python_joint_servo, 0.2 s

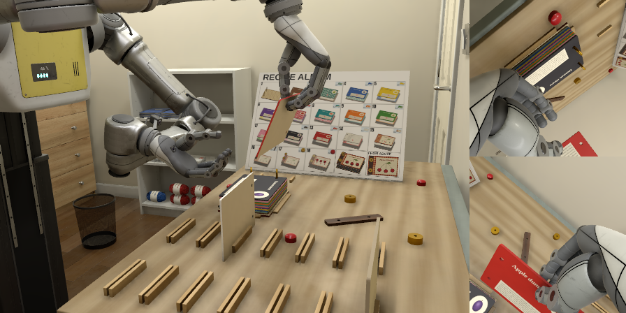R joints 83 37 -65 85 76 -86 60, 721 -59 1097, -35 1 -94, 93 10 -35, 0, tips 17 42 133, 25 57 135, 6 55 135, -12 53 131. L joints 43 20 -89 111 -33 -105 -86, 547 5 991, 93 4 37, -37 -7 93, 27, tips 15 -29 134, 25 -72 135, 6 -72 135, -12 -72 132. Torso joints 771. Base. Camera 912 -821 1198, -36 90 -25, 93 36 -4
right.servo_j([1.453, 0.643, -1.141, 1.488, 1.323, -1.496, 1.040])
right.gripper.move(0.000)
right.move_thumb(0.017, 0.042, 0.133)
right.move_index(0.025, 0.057, 0.135)
right.move_middle(0.006, 0.055, 0.135)
right.move_ring(-0.012, 0.053, 0.131)
left.servo_j([0.748, 0.343, -1.559, 1.945, -0.574, -1.838, -1.504])
left.gripper.move(0.027)
left.move_thumb(0.015, -0.029, 0.134)
left.move_index(0.025, -0.072, 0.135)
left.move_middle(0.006, -0.072, 0.135)
left.move_ring(-0.012, -0.072, 0.132)
torso.move(0.771)
base.move(0.000, 0.000, 0.000)

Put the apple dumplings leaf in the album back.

right.servo_j([1.502, 0.522, -1.125, 1.344, 1.470, -1.598, 1.019])
right.move_thumb(0.018, 0.057, 0.128)
right.move_index(0.023, 0.049, 0.132)
right.move_middle(0.006, 0.052, 0.133)
right.move_ring(-0.011, 0.051, 0.130)
left.servo_j([0.737, 0.350, -1.567, 1.844, -0.729, -1.781, -1.489])
torso.move(0.773)
